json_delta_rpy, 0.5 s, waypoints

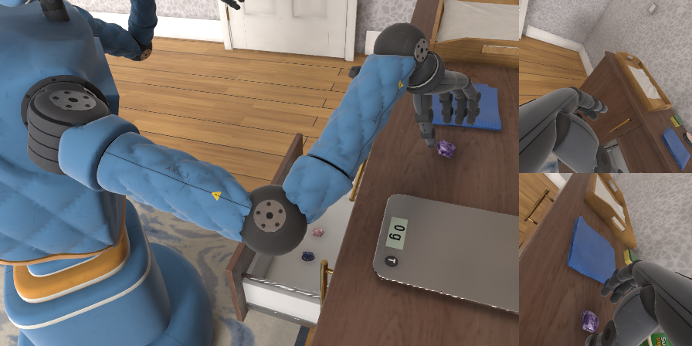R 740 -383 489, 16 -24 -96, 93 37 6, 57, tips 17 10 124, 27 83 124, 6 84 124, -16 84 121. L 552 189 606, 33 -88 -35, -84 -44 31, 96, tips 17 13 122, 29 -106 124, 6 -107 125, -18 -107 121. Camera 238 -830 950, 24 71 -66, 91 -40 -9

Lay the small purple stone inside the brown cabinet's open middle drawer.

{"right": {"position": {"x": 8.7, "y": -8.0, "z": -41.6}, "rotation": {"roll": -0.1, "pitch": 0.0, "yaw": 0.0}, "grip": 0.41, "thumb": {"thumb_x": 0.2, "thumb_y": 9.9, "thumb_z": 0.0}, "index": {"index_x": -1.0, "index_y": -10.9, "index_z": 0.0}, "middle": {"middle_x": 0.0, "middle_y": -10.2, "middle_z": 0.0}, "ring": {"ring_x": 1.1, "ring_y": -10.8, "ring_z": 0.0}}, "left": {"position": {"x": -0.6, "y": 0.4, "z": 0.4}}}
